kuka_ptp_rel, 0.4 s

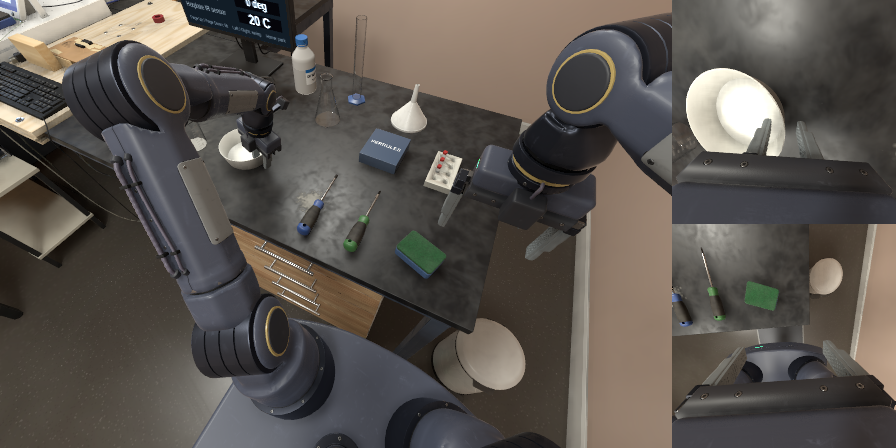R joints -37 9 7 94 -15 92 46, 319 -61 255, 0 0 -100, 0 -100 0, 110. L joints 27 27 3 87 -37 54 -21, 471 486 28, 6 22 -97, -25 -94 -23, 36. Torso joints 529. Camera 35 33 594, 49 25 -83, 45 -89 0

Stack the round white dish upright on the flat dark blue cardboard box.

L: PTP_REL {A1 -0.03, A2 0.05, A3 0.00, A4 -0.05, A5 0.01, A6 0.05, A7 0.02}
L: GRIP(0.0)
